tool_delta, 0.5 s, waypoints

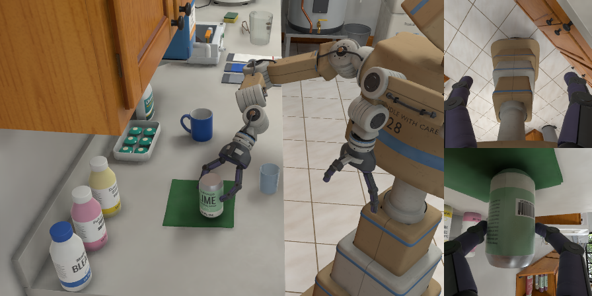R -20 778 862, -49 57 -66, 80 0 -60, 61, tips 0 -48 146, 0 29 147. L 326 733 811, 0 100 0, -63 0 78, 126, tips 0 75 146, 0 -74 147. Camera 1777, 0 59 81, 100 0 0

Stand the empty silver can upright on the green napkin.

R500500500500500500509t500495500i500506500 L500500500
